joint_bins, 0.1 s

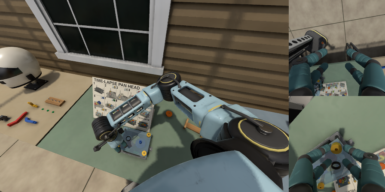R joints 76 16 -105 104 -109 83 -95, 347 -17 89, 1 -13 -99, 99 14 0, 25, tips 19 -20 131, 19 21 131, -19 20 131, -19 -20 131. L joints 96 120 -68 126 -75 113 44, 236 473 371, 0 0 -100, 82 57 0, 40, tips 19 28 131, 19 -28 131, -19 -28 131, -19 27 131. Torso joints 797. Base. Head -30 48. Camera 121 -37 676, 58 -34 -74, -50 -87 0

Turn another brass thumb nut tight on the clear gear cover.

128 128 128 128 127 128 127 42 128 128 128 128 128 128 128 128 128 128 128 128 128 128 128 128 128 128 128 92 128 128 128 128 128 128 128 128 128 128 128 128 128 128 128 128 128 128
